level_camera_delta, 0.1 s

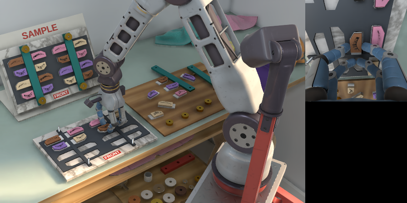R -86 1017 1264, 2 100 6, -60 -3 80, 21, tips 18 -19 147, 18 19 147, -18 8 143, -18 -8 143. Base. Camera 1051, 3 59 81, 100 -5 0

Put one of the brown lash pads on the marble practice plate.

R501500500500500500501t500499500i500500500m500501500r500499500 B500500500
